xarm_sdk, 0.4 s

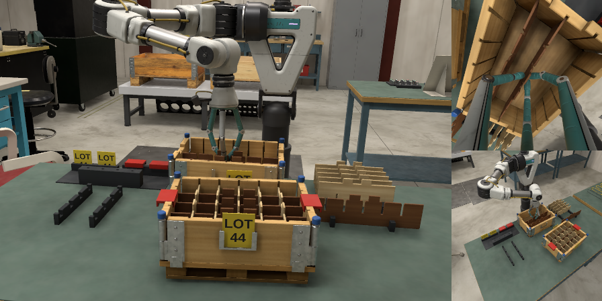R 380 -143 111, 4 4 -100, -100 -1 -4, 8, tips 0 -12 200, 7 6 199, -7 6 200. Base. Camera 1520 -5 507, -94 -11 -31, -13 99 2
arm.set_servo_cartesian([379.8, -142.6, 111.0, -177.7, 2.4, -89.4])
arm.set_gripper_position(37)
arm.move_thumb(0.0, -11.8, 199.8)
arm.move_index(7.5, 5.8, 199.1)
arm.move_middle(-7.3, 5.8, 199.6)
base.move(0.0, 0.0, 0.0)

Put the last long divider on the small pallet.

arm.set_servo_cartesian([379.5, -142.6, 112.0, -177.7, 2.4, -89.4])
arm.set_gripper_position(103)
arm.move_thumb(0.0, -17.3, 199.8)
arm.move_index(14.0, 8.6, 199.0)
arm.move_middle(-14.8, 8.6, 199.6)
